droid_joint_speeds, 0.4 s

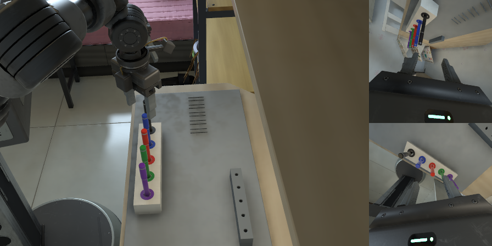R joints 143 34 -122 124 -65 36 -37, 421 -242 1132, 0 1 -100, 54 -84 -1, 60. L joints 87 32 -74 127 -44 -11 104, 458 -35 1112, 20 -85 -48, 97 23 0, 60. Torso joints 721. Base. Camera 382 -942 1742, 14 70 -70, 97 -24 -4

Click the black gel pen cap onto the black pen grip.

[0.28, 0.45, -0.27, 0.04, -0.33, 0.01, -0.58, 0.45, 0.00, 0.00, 0.00, 0.00, 0.00, 0.00, -0.01, 0.46, 0.001, 0.000, 0.000, 0.000]
